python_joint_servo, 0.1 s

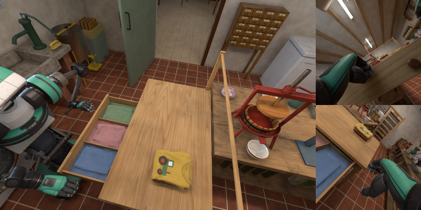R joints 67 64 -47 129 55 -73 42, 519 -172 904, 13 3 -99, 95 28 13, 60, tips 15 10 124, 22 84 126, 4 84 126, -13 85 122, -27 87 110. L joints 22 84 -113 119 74 115 -39, 217 332 754, 93 0 -37, -37 0 -93, 0, tips 15 -45 123, 22 -52 126, 5 -49 125, -13 -51 121, -28 -53 110. Torso joints 156. Base. Camera 951 -181 1732, -19 62 -76, 94 35 5
right.servo_j([1.177, 1.120, -0.817, 2.254, 0.953, -1.272, 0.729])
right.gripper.move(0.060)
right.move_thumb(0.015, 0.010, 0.124)
right.move_index(0.022, 0.084, 0.126)
right.move_middle(0.004, 0.084, 0.126)
right.move_ring(-0.013, 0.085, 0.122)
right.move_little(-0.027, 0.087, 0.110)
left.servo_j([0.391, 1.469, -1.973, 2.082, 1.288, 2.012, -0.682])
left.gripper.move(0.000)
left.move_thumb(0.015, -0.045, 0.123)
left.move_index(0.022, -0.052, 0.126)
left.move_middle(0.005, -0.049, 0.125)
left.move_ring(-0.013, -0.051, 0.121)
left.move_little(-0.028, -0.053, 0.110)
torso.move(0.156)
base.move(0.000, 0.000, 0.000)

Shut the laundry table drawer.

right.servo_j([1.176, 1.121, -0.817, 2.254, 0.940, -1.284, 0.751])
right.move_index(0.021, 0.084, 0.126)
right.move_middle(0.004, 0.085, 0.126)
right.move_little(-0.028, 0.086, 0.109)
left.servo_j([0.357, 1.418, -1.932, 2.050, 1.312, 2.019, -0.699])
left.move_thumb(0.017, -0.058, 0.118)
left.move_index(0.020, -0.042, 0.122)
left.move_middle(0.005, -0.046, 0.123)
left.move_little(-0.028, -0.054, 0.110)
